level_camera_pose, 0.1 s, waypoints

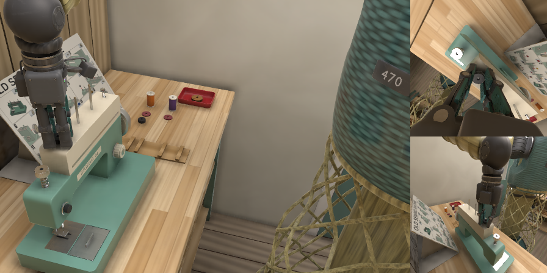R -251 424 571, 0 100 1, -24 0 97, 22. Base. Camera 694, 5 58 81, 100 -9 0
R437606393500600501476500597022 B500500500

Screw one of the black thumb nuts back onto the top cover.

R437606393500600500554500584012
